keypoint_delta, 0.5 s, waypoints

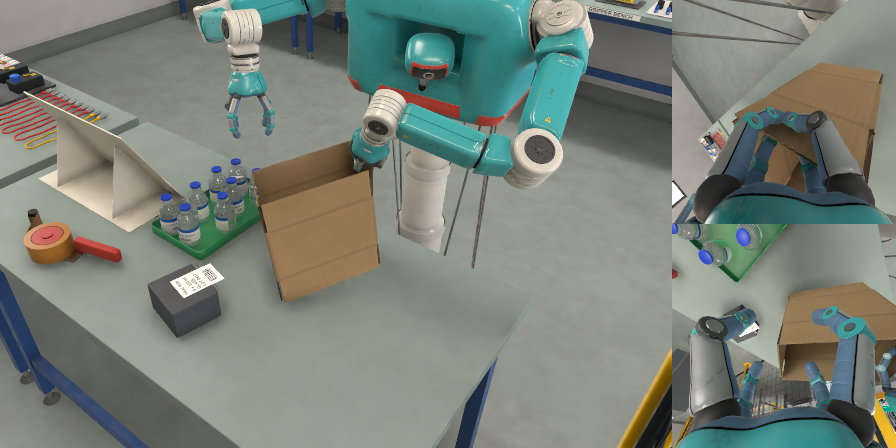R -180 630 1165, 4 98 -19, 83 -14 -54, 80, tips 0 -47 123, 46 0 123, 0 46 123, -47 0 123. L 71 693 1128, -14 83 53, 84 38 -38, 0, tips 0 6 122, 8 0 123, 0 -8 123, -8 0 122. Base. Camera 969, 1 61 79, 100 -1 0

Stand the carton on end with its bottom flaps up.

R500500500496501503503499498t500499500i500500500m500500500r500500500 L499512535450495492456497479t500472475i460500456m500540457r536500461 B500500500
